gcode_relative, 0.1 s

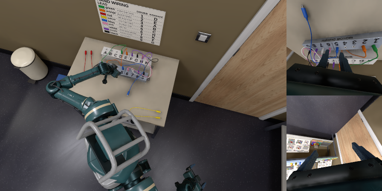R 410 -329 99, 71 0 -71, 0 100 0, 110. L 260 524 135, 45 19 -87, -39 92 0, 32. Base. Camera 95 -113 1344, 19 30 -93, 89 -46 3

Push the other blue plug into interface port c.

T2 G91 G1 X-1.4 Y-7.5 Z0.8 A-1.6 B4.0 C1.3 S32.1
